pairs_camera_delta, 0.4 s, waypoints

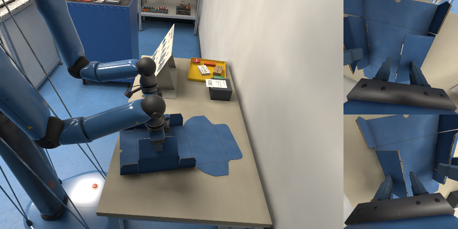R -54 105 887, 1 58 82, -16 -81 57, 48. L -78 10 992, 8 85 52, -19 -50 85, 48. Base. Camera 1677, 6 -74 -67

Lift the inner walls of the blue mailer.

R: position x=-1 y=-2 z=+6 rotation rx=-0.1 ry=+0.0 rz=-0.1 | L: position x=+1 y=+6 z=-3 grip=-1 | base forward=+0 left=+0 turn_left=+0.0
